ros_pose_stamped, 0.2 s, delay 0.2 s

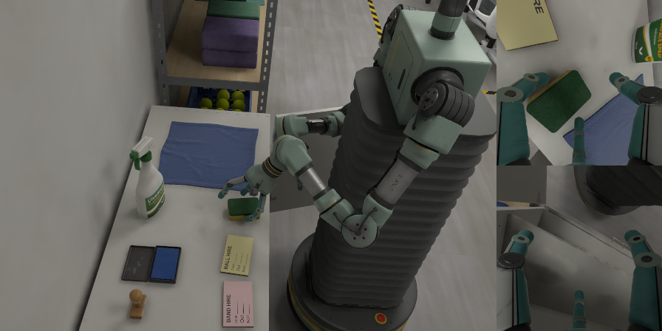R 378 -59 754, 0 0 -100, 0 100 0, 142, tips 0 -82 147, 71 41 147, -71 41 147. L 524 211 910, 55 10 -83, 82 14 56, 102, tips 0 59 147, 51 -30 147, -51 -30 147. Camera 522 1120 1929, -1 -72 -69, -100 -4 6
right_pose: {position: {x: 0.3776, y: -0.0590, z: 0.7541}, orientation: {x: 0.000, y: -1.000, z: 0.001, w: 0.001}}
right_gripper: {position: 0.1421}
right_thumb: {thumb_x: 0.0000, thumb_y: -0.0818, thumb_z: 0.1467}
right_index: {index_x: 0.0707, index_y: 0.0408, index_z: 0.1468}
right_middle: {middle_x: -0.0707, middle_y: 0.0408, middle_z: 0.1467}
left_pose: {position: {x: 0.5240, y: 0.2105, z: 0.9100}, orientation: {x: 0.615, y: 0.733, z: 0.224, w: 0.187}}
left_gripper: {position: 0.1024}
left_thumb: {thumb_x: 0.0000, thumb_y: 0.0591, thumb_z: 0.1471}
left_index: {index_x: 0.0513, index_y: -0.0298, index_z: 0.1468}
left_middle: {middle_x: -0.0511, middle_y: -0.0298, middle_z: 0.1468}

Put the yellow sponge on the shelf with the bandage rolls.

right_pose: {position: {x: 0.3776, y: -0.0589, z: 0.7540}, orientation: {x: 0.000, y: -1.000, z: 0.000, w: 0.000}}
left_pose: {position: {x: 0.5239, y: 0.2102, z: 0.8939}, orientation: {x: 0.615, y: 0.733, z: 0.224, w: 0.188}}
left_gripper: {position: 0.1027}
left_index: {index_x: 0.0515, index_y: -0.0301, index_z: 0.1468}
left_middle: {middle_x: -0.0514, middle_y: -0.0300, middle_z: 0.1468}
